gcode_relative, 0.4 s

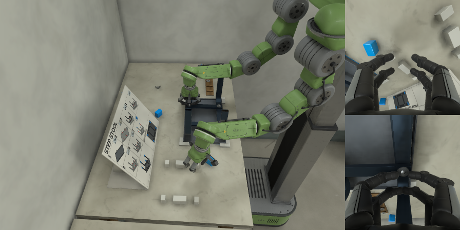R 513 -120 902, 1 -23 -97, 100 2 0, 17, tips 18 -14 131, 18 19 131, -18 6 130, -18 -6 130. L 468 326 942, 13 -11 -99, 67 74 0, 37, tips 18 26 146, 18 -27 146, -18 -26 146, -18 27 146. Base. Camera 477 947 1874, 9 -70 -71, -99 -9 -4

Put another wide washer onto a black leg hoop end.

T1 G91 G1 X4.4 Y0.4 Z15.5 A0.0 B0.0 C-0.2 S23.9
T1 M100 (thumb) 0.0 -6.7 0.9
T1 M100 (index) 0.0 7.1 0.9
T1 M100 (middle) 0.0 6.7 1.2
T1 M100 (ring) 0.0 -6.7 1.1
T2 G91 G1 X0.0 Y0.0 Z0.0 A0.0 B0.0 C0.0 S36.9
